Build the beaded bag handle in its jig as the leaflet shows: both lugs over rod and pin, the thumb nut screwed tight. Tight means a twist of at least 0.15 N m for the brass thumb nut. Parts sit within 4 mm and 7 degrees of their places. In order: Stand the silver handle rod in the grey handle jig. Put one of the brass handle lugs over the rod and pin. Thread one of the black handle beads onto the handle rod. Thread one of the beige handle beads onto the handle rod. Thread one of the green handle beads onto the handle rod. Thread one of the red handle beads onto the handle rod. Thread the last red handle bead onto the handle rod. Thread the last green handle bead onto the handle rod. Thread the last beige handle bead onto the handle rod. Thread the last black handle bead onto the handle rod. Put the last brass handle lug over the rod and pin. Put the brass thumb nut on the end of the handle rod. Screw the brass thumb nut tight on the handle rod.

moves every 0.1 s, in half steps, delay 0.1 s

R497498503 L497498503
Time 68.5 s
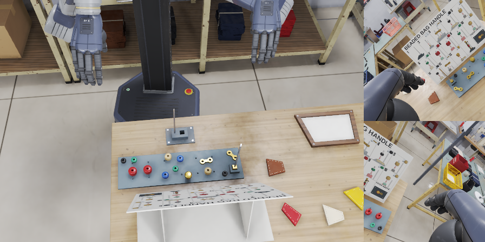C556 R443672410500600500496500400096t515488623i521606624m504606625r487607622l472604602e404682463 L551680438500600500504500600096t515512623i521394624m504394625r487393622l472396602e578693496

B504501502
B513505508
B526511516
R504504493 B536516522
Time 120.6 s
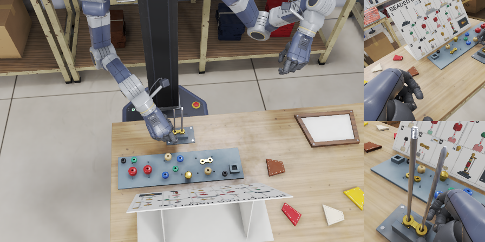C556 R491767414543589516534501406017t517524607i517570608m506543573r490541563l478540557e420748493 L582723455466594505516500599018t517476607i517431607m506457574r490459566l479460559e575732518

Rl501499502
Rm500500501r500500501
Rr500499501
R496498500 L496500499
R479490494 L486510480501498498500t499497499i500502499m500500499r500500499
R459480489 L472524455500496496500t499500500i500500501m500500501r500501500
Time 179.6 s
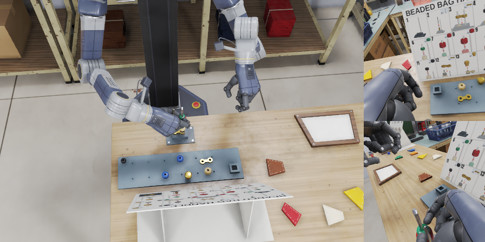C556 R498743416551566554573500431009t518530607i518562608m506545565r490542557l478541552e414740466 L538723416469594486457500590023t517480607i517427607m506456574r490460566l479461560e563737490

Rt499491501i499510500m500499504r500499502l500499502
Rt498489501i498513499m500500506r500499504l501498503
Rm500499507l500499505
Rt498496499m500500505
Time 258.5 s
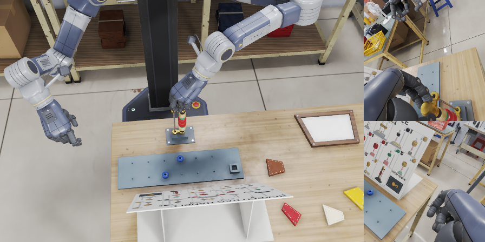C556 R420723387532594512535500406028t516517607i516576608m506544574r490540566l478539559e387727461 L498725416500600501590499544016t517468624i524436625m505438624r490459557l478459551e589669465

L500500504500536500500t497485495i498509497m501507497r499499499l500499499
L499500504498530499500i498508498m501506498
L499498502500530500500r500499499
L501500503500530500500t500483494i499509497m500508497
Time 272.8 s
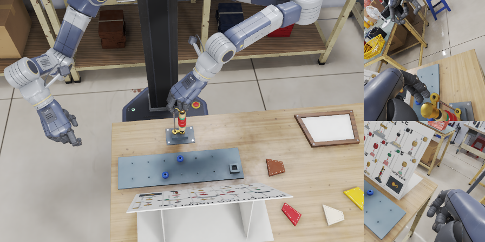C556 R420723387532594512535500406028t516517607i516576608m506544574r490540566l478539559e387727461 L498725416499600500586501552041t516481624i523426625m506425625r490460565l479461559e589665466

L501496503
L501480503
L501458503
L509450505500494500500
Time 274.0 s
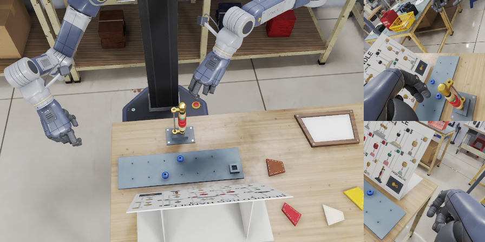C556 R420723387532594512535500406028t516517607i516576608m506544574r490540566l478539559e387727461 L515711423491600504556502583041t516481624i524426625m507425625r490460566l479461559e599663487

L548488520505464504500
L539490516505470504500
L527492512503478503500
L516496508502488501500
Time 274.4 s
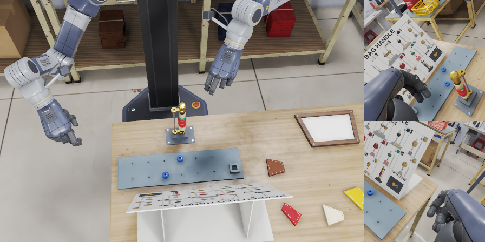C556 R420723387532594512535500406028t516517607i516576608m506544574r490540566l478539559e387727461 L524708426487599504535501594041t516481624i524426625m507425625r490460566l479461559e602661497

hold
hold
L499500502500500500500
hold
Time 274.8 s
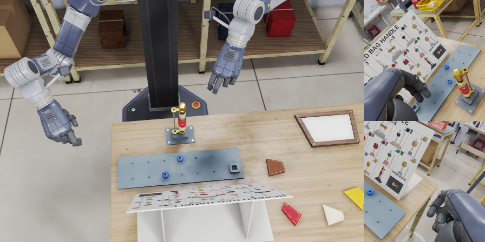C556 R420723387532594512535500406028t516517607i516576608m506544574r490540566l478539559e387727461 L525708426487599505534500594041t516481624i524426625m507425625r490460566l479461559e602661498

hold
hold
hold
hold
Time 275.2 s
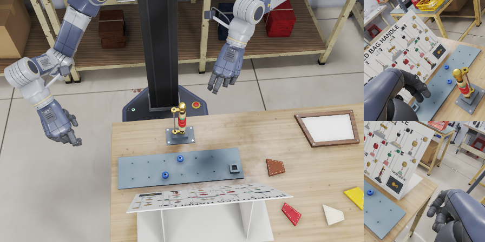C556 R420723387532594512535500406028t516517607i516576608m506544574r490540566l478539559e387727461 L525708426487599505534500594041t516481624i524426625m507425625r490460566l479461559e602661498

hold
hold
hold
hold
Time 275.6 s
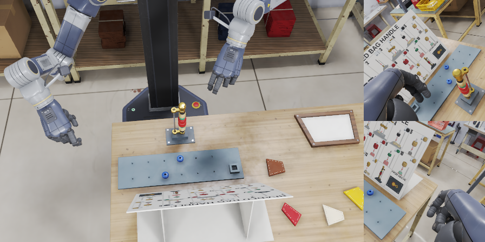C556 R420723387532594512535500406028t516517607i516576608m506544574r490540566l478539559e387727461 L525708426487599505534500594041t516481624i524426625m507425625r490460566l479461559e602661498

done
